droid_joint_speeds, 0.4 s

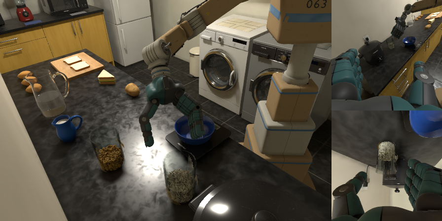R joints 17 59 67 -94 53 49, 640 -590 1084, 72 22 -66, -30 95 -1, 119, tips 0 -74 181, 43 71 184, 14 71 184, -14 71 184, -43 71 184. L joints 44 15 69 84 -81 7, 663 6 1215, 15 -94 -30, -95 -5 -30, 156, tips 0 97 180, 43 -93 183, 14 -93 183, -14 -93 183, -43 -93 183. Torso joints 680. Camera 1139 -523 1538, -80 -13 -59, -11 99 -7

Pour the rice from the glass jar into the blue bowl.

[0.10, -0.10, -0.14, -0.07, 0.01, -0.09, 0.24, 0.000, 0.000, 0.000, 0.000, 0.000, 0.000, 0.000, 0.000, 0.000, 0.000, 0.000, 0.000, 0.000, 0.000, 0.000, 0.00, 0.00, 0.00, 0.00, 0.00, 0.00, 0.00, 0.000, 0.000, 0.000, 0.000, 0.000, 0.000, 0.000, 0.000, 0.000, 0.000, 0.000, 0.000, 0.000, 0.000, 0.000, 0.000]
